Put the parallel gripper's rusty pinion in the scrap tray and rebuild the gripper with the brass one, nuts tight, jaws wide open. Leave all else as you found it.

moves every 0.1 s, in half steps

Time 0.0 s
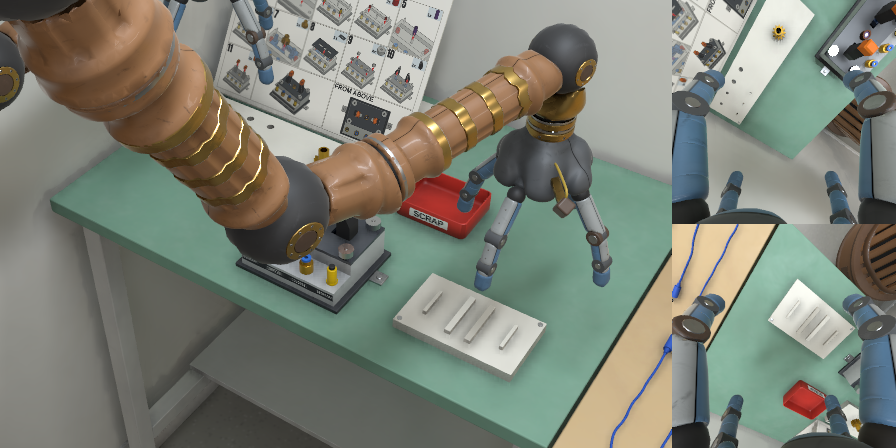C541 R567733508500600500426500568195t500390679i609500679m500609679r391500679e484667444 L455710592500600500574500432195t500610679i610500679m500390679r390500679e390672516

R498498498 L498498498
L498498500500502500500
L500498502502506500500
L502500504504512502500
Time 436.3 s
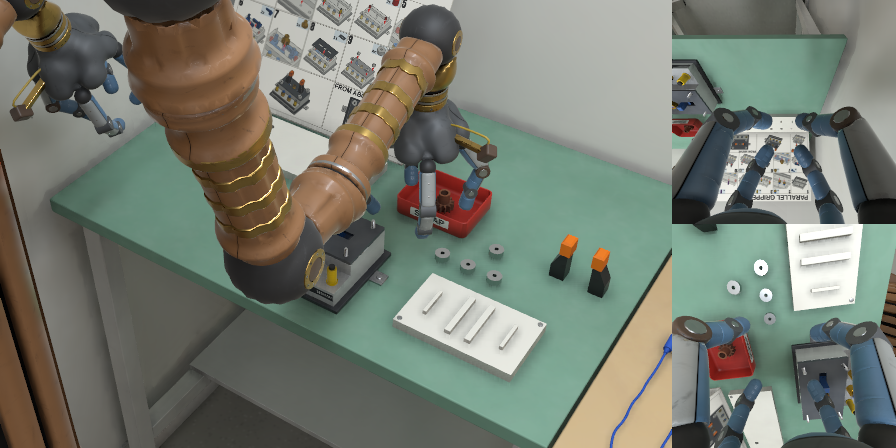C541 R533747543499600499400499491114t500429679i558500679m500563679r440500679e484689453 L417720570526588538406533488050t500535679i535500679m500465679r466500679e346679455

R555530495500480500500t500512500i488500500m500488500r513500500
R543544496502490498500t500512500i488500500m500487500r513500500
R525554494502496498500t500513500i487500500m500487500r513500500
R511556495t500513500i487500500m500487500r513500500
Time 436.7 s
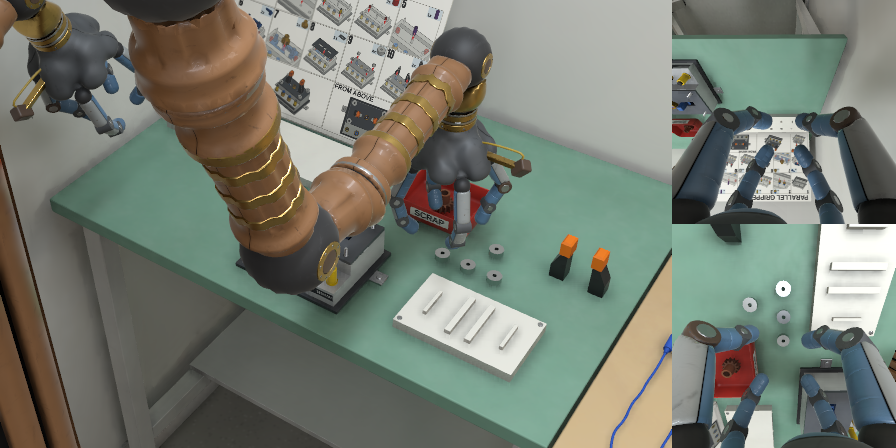C541 R542755542499600499402499481088t500442679i545500679m500549679r453500679e487688455 L417720570526588538406533488050t500535679i535500679m500465679r466500679e345678455

R502550496t500513500i487500500m500487500r513500500
R498536498t500513499i494500499m500487499r508500499
R498522498t500514499i494500499m500494499r507500499
R498510498t500513500m500494500
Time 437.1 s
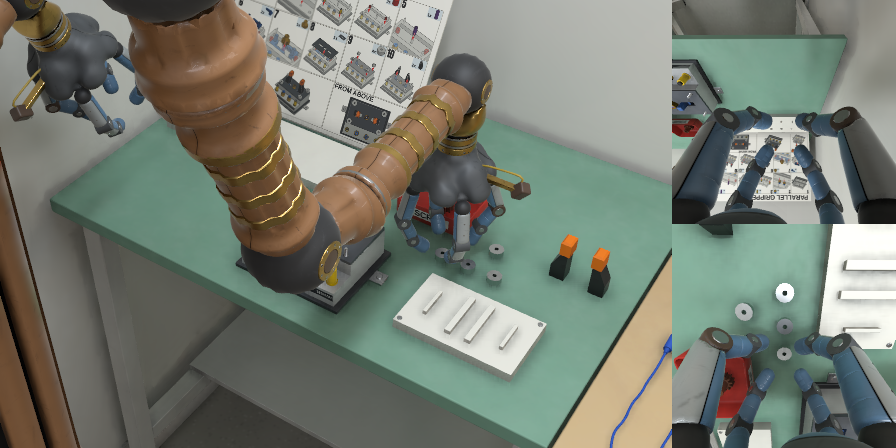C541 R543765542499600499402499481052t500461679i532500679m500533679r467500679e487688455 L417720569526588538406533488050t500535679i535500679m500465679r466500679e345678455

Rt500502499i494500498m500495498r506500498
Rt500506496i486500494m500484494r515500494
Rt500501500i501500500m500499500r499500500
Rt500509498i494500497m500493497r506500497
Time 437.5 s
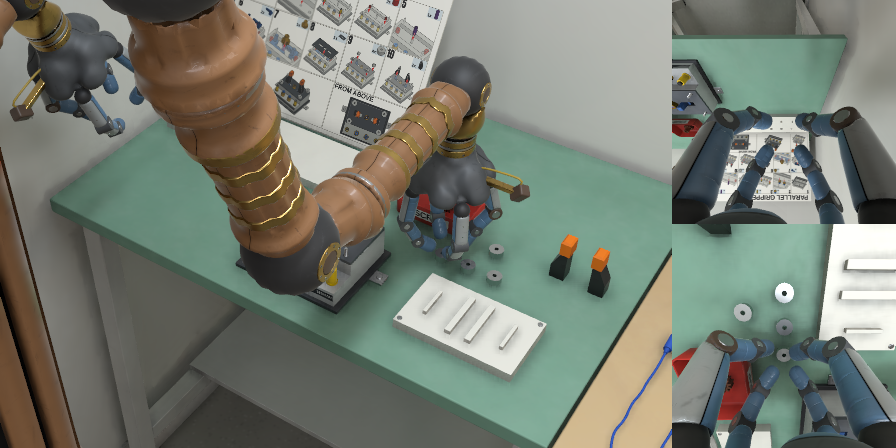C541 R543766542500600499402500481034t500469677i522500675m500523676r477500675e487688454 L417720569526588538406533488050t500535679i535500679m500465679r466500679e345678455

Rt500513495i487500493m500487493r513500493
R498500498t500499502i503500503m500502503r498500503
R498504500t500496504i509500505m500509505r491500505
R496508500t500498502i504500503m500503503r497500503
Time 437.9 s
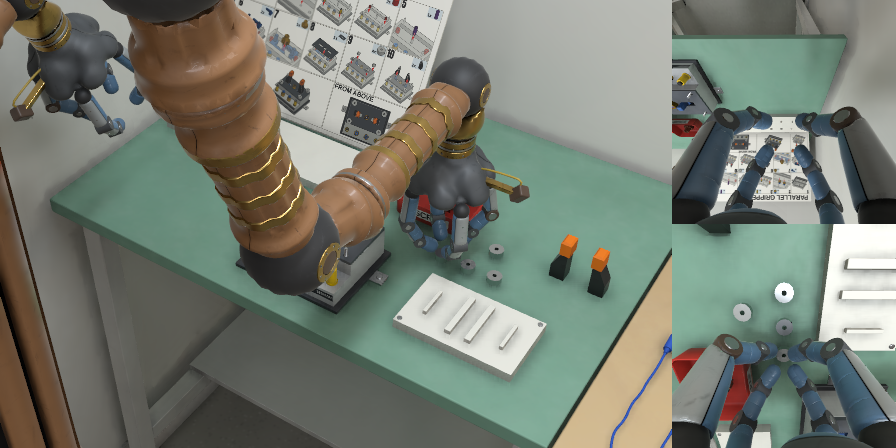C541 R543766542500600499402500481026t500474677i520500675m500520675r480500675e487688455 L417720570526588538406533488050t500535679i535500679m500465679r466500679e345678455

R496512500t500500501i503500502m500503502r497500502
R496516500t500504498i495500498m500495498r505500498
R498516500t500508497i489500495m500489495r511500495
R500512500t500500501i502500501m500503501r497500501
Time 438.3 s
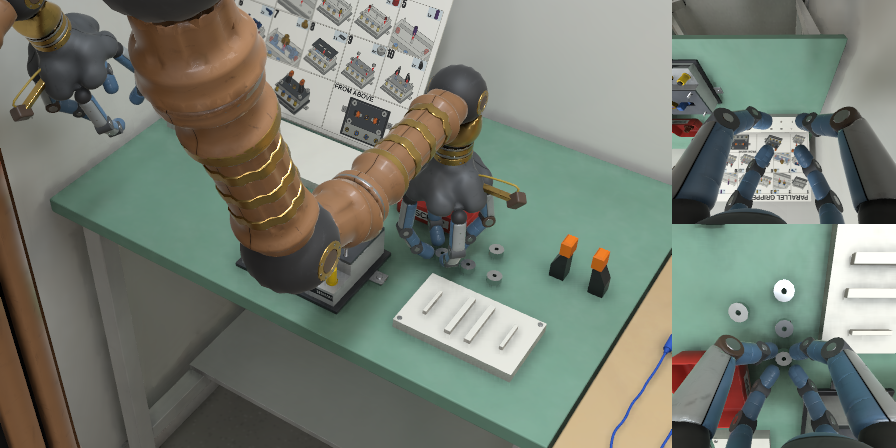C541 R542770542500600499402500481024t500477677i521500676m500520676r480500676e487688455 L417720570526588538406533488050t500535679i535500679m500465679r466500679e345678455

R500510498
R500508498i510499504m500509504r490500504
Rr496500501
Ri502500501
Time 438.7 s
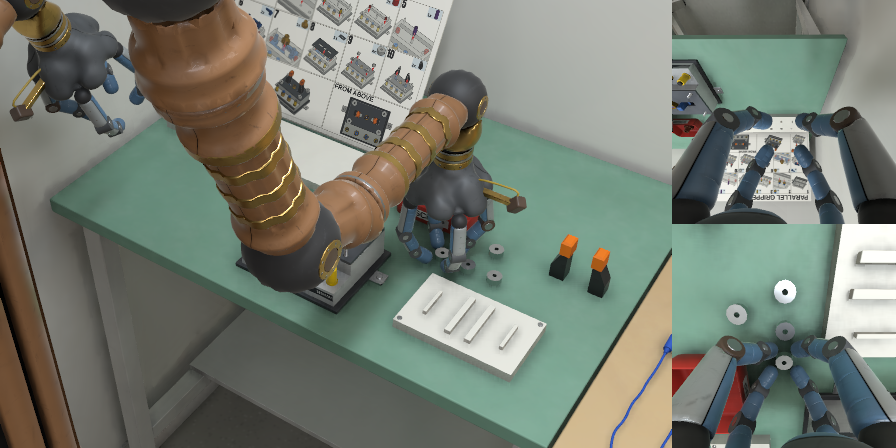C541 R543771542500600499402500481032t500475678i527500679m500526679r473500678e488688455 L417720569526588538406533488050t500535679i535500679m500465679r466500679e345678455

Rt500498500
Ri499500500
Rt500502500i497500500m500498500r502500500
Rt500504500i495500500m500495500r507500500
Ri495500500r509500500
Rt500504500i495500500m500495500r504500500
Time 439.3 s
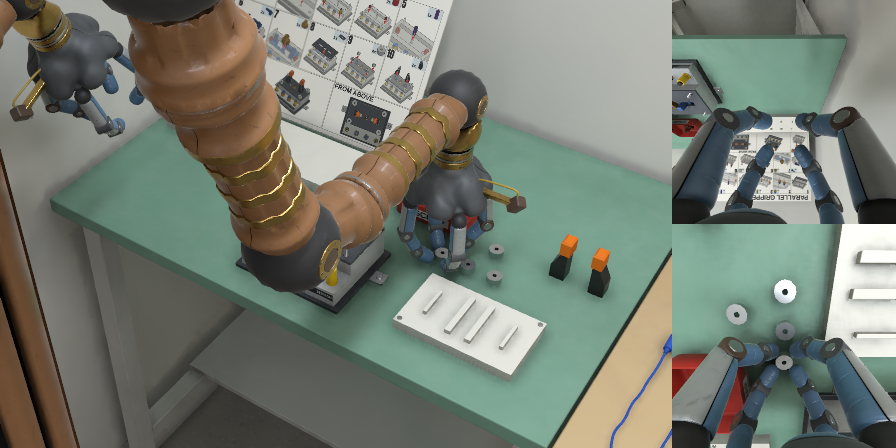C541 R543771542500600499402500481026t500477678i523500679m500523679r478500679e488688455 L417720570526588538406533488050t500535679i535500679m500465679r466500679e346679455

Rt500504500i495500500m500495500r504500500
Rt500504500i496500500
Rt500501499i496500498m500496498r504500498
Rt500506496i490500494m500490494r510500494
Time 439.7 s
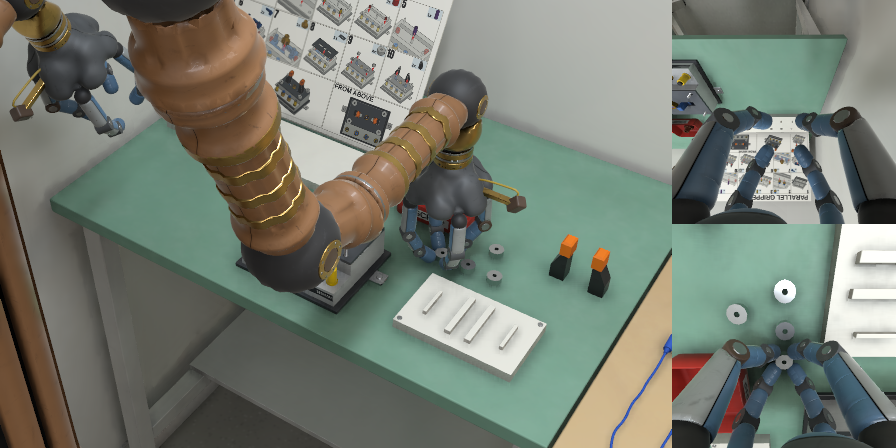C541 R543771542500600499402500481021t500479679i520500679m500520679r481500679e488688455 L417720569526588538406533488050t500535679i535500679m500465679r466500679e346679455

Rt500510493i484500490m500484490r516500490
Ri484500491r516500491
hold
Rr515501492
hold
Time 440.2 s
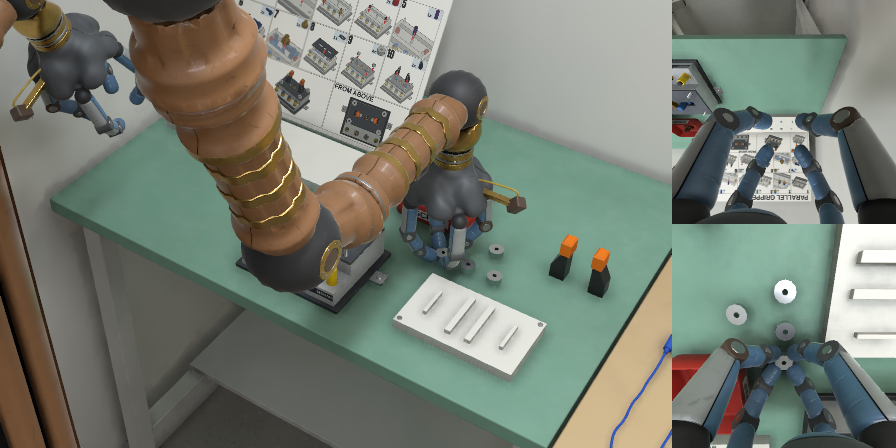C541 R543771542500600499402500481018t500480677i519500678m500518678r482499677e488688455 L417720570526588538406533488050t500535679i535500679m500465679r466500679e345679455

Re514498495
Re521498490
hold
Re519498494
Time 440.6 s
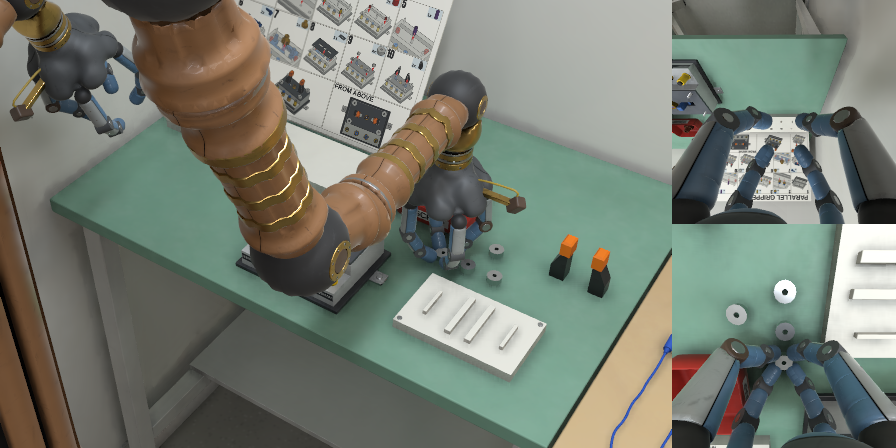C541 R543771542500600499402500481018t500480677i519500678m500518678r482499678e490688454 L417720570526588538406533488050t500535679i535500679m500465679r466500679e345678455

Re523498490
Re521498492
Re519498494
Re521496494
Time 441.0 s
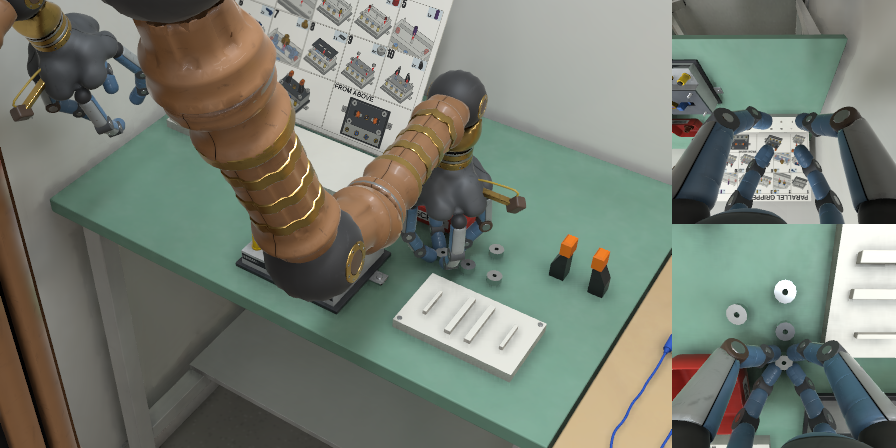C541 R543771542500600499402500481018t500480677i519500678m500518678r482499678e494688451 L417720569526588538406533488050t500535679i535500679m500465679r466500679e345678455

Re521496494
Re521496494
Ri485499491r515502492e523496492
Re523496492
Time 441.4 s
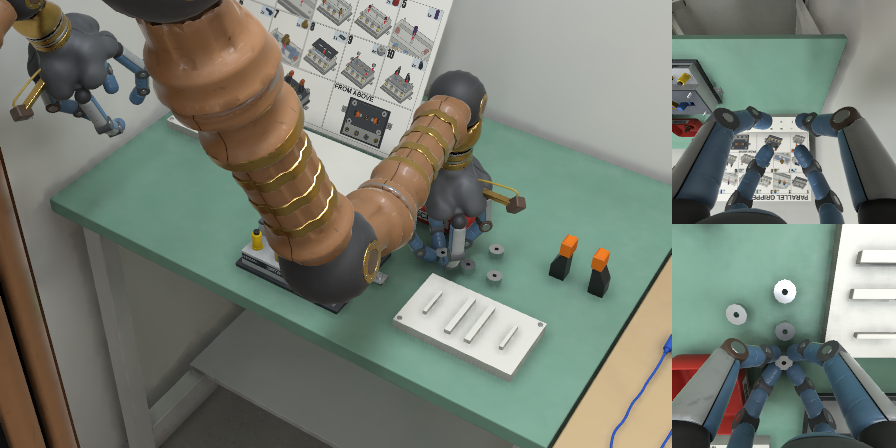C541 R543771542500600499402500481018t500480677i519500678m500518678r482499678e498687449 L417720570526588538406533488050t500535679i535500679m500465679r466500679e345678455

Re523494494
Re525492494
Re527492492
Re529494493
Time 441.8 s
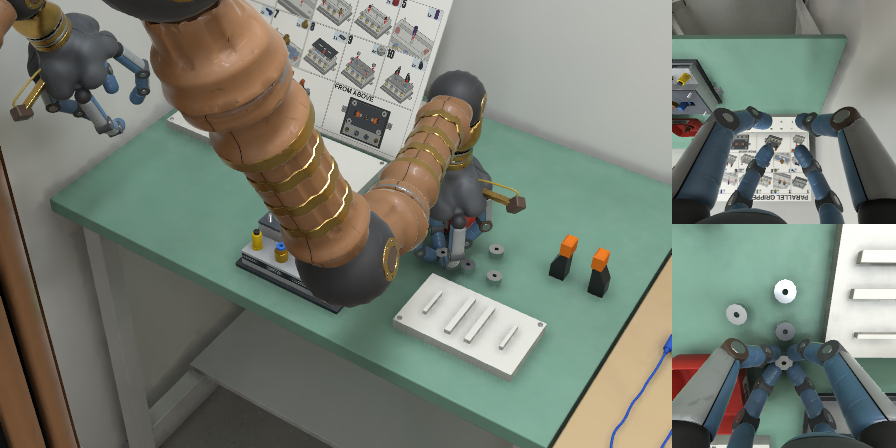C541 R543771542500600499402500481018t500480677i519500678m500518678r482500678e503686447 L417720570526588538406533488050t500535679i535500679m500465679r466500679e345678455

Re529492493
Re531490495
Re533488495
Re533488495
